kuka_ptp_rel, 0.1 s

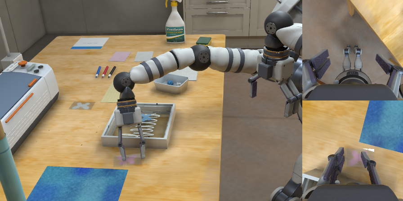R joints 145 23 16 35 3 -73 -77, 632 -294 26, 21 40 -89, 87 -49 -2, 48. L joints 158 11 101 86 125 108 -96, 342 0 218, 0 -1 -100, 0 -100 1, 120. Torso joints 290. Camera 1111 598 773, -47 -74 -48, -82 57 -8

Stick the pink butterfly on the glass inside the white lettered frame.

R: PTP_REL {A1 -0.13, A2 -0.03, A3 0.02, A4 -0.22, A5 0.02, A6 -0.11, A7 0.00}
R: GRIP(45.4)
L: PTP_REL {A1 -0.02, A2 -0.02, A3 -0.02, A4 -0.06, A5 -0.02, A6 0.01, A7 -0.04}
